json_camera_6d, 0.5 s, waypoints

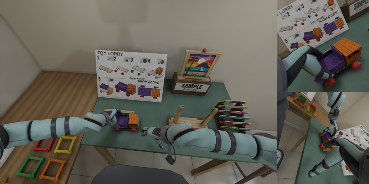R 61 217 576, 0 64 77, -81 -45 37, 81, tips 13 -10 103, 18 89 104, 3 90 105. L -104 152 694, 35 61 71, -5 77 -64, 54, tips 14 -5 104, 17 -72 105, 3 -72 105. Base. Head 6 49. Camera 685, 0 -64 -77
{"right": {"position": [0.061, 0.217, 0.576], "rotation": [-0.582, 0.626, -0.519, -0.813, -0.449, 0.370], "gripper": 0.081, "thumb": [0.013, -0.010, 0.103], "index": [0.018, 0.089, 0.104], "middle": [0.003, 0.090, 0.105]}, "left": {"position": [-0.104, 0.152, 0.694], "rotation": [0.937, -0.188, -0.296, -0.046, 0.770, -0.636], "gripper": 0.054, "thumb": [0.014, -0.005, 0.104], "index": [0.017, -0.072, 0.105], "middle": [0.003, -0.072, 0.105]}, "base": [0.000, 0.000, 0.000], "head": [0.099, 0.849]}

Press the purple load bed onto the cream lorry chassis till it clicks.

{"right": {"position": [0.061, 0.217, 0.576], "rotation": [-0.582, 0.625, -0.520, -0.813, -0.449, 0.370], "gripper": 0.081, "thumb": [0.013, -0.010, 0.103], "index": [0.018, 0.089, 0.104], "middle": [0.003, 0.089, 0.105]}, "left": {"position": [-0.104, 0.157, 0.700], "rotation": [0.937, -0.189, -0.295, -0.045, 0.770, -0.636], "gripper": 0.039, "thumb": [0.014, -0.023, 0.103], "index": [0.018, -0.061, 0.105], "middle": [0.003, -0.067, 0.105]}, "base": [0.000, 0.000, 0.000], "head": [0.101, 0.849]}
